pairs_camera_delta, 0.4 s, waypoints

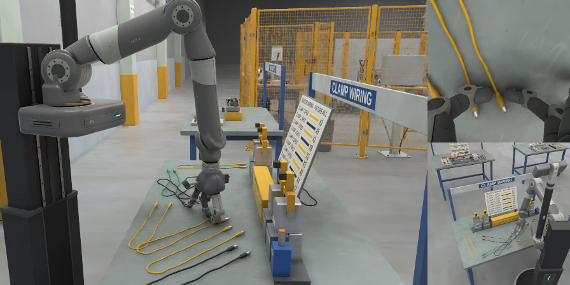R -10 260 1350, 0 98 22, -41 -20 89, 17, tips 0 -21 158, 30 122 159, 0 19 160, -30 124 158. Base. Camera 1409, 0 -97 -22

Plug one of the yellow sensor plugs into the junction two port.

position x=+0 y=+1 z=+0 rotation rx=+0.1 ry=+0.0 rz=+0.0 grip=+1 thumb thumb_x=+0 thumb_y=-1 thumb_z=-1 index index_x=+0 index_y=+3 index_z=-3 middle middle_x=+0 middle_y=+0 middle_z=+0 ring ring_x=+0 ring_y=+2 ring_z=-1 | base forward=+0 left=+0 turn_left=+0.0
